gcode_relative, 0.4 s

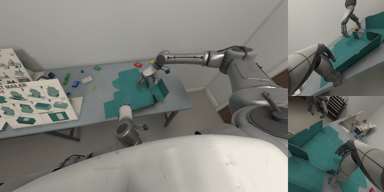R 590 -159 87, 0 0 -100, -3 100 0, 87, tips 10 -1 134, 25 101 136, 6 103 135, -12 103 131. L 379 19 93, 28 0 -96, -96 -1 -28, 24, tips 15 -23 122, 17 -79 124, 7 -47 80, -11 -43 71. Base. Head -13 58. Camera 121 -17 682, 52 -12 -85, -23 -97 0

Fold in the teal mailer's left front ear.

T1 G91 G1 X-30.4 Y11.9 Z-9.4 A-0.1 B-0.1 C0.9 S63.6
T1 M100 (thumb) 2.0 11.3 -0.1
T1 M100 (index) -0.1 -9.3 0.3
T1 M100 (middle) 0.0 -10.6 0.0
T1 M100 (ring) 0.1 -9.7 0.0
T2 G91 G1 X-28.4 Y31.9 Z-7.5 A-0.4 B-3.9 C3.5 S30.9
T2 M100 (thumb) -0.9 3.6 0.0
T2 M100 (index) -0.5 -3.9 0.0
